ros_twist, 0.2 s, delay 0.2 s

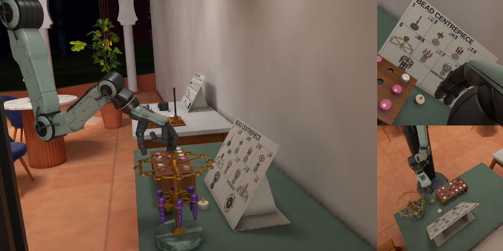R 498 -238 234, 2 0 -100, 100 -8 2, 66, tips 19 14 149, 31 98 150, 8 99 150, -13 48 79. Camera 400 -1418 594, 17 96 -23, 98 -19 -5

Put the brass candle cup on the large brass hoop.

twist: {linear: {x: 0.025, y: -0.011, z: -0.181}, angular: {x: -0.01, y: -0.01, z: -0.14}}
gripper: {position: 0.066}
thumb: {thumb_x: 0.000, thumb_y: 0.000, thumb_z: 0.000}
index: {index_x: 0.000, index_y: 0.000, index_z: 0.000}
middle: {middle_x: 0.000, middle_y: 0.000, middle_z: 0.000}
ring: {ring_x: 0.000, ring_y: 0.000, ring_z: 0.000}
